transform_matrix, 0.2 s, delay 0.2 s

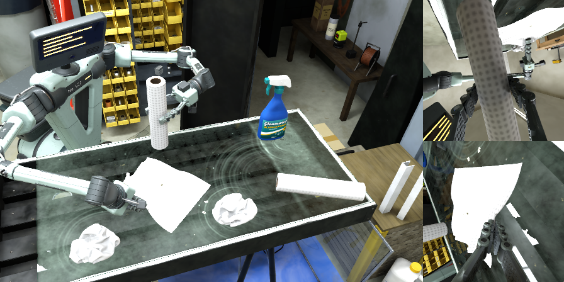R 607 -321 930, 7 57 -82, -10 -81 -57, 1. L 495 -36 1049, -31 -94 -16, 95 -31 0, 62. Camera 1117 -935 1903, -31 68 -67, 89 45 4
right matrix: 0.993 -0.102 0.068 0.607 -0.122 -0.815 0.567 -0.321 -0.002 -0.571 -0.821 0.930; gripper: 0.001
left matrix: 0.052 0.950 -0.307 0.495 0.156 -0.312 -0.937 -0.036 -0.986 0.001 -0.164 1.049; gripper: 0.062

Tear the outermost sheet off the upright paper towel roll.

right matrix: 0.993 -0.101 0.068 0.608 -0.122 -0.815 0.566 -0.321 -0.002 -0.570 -0.822 0.930; gripper: 0.000
left matrix: 0.052 0.950 -0.308 0.495 0.157 -0.312 -0.937 -0.036 -0.986 0.000 -0.165 1.047; gripper: 0.092
